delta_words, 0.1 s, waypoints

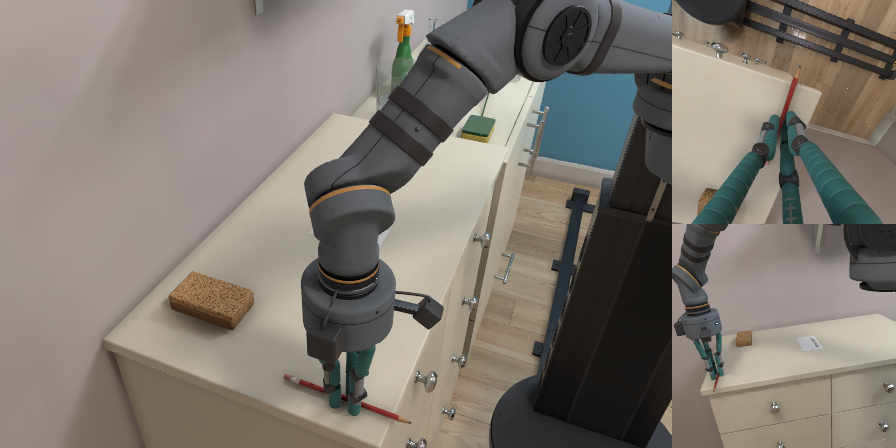R 15 608 461, 1 100 0, 59 0 -81, 14. Camera 622, 0 59 81, 100 0 0

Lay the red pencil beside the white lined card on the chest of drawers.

R right 4 up 8 away 6 cw 1 close 4
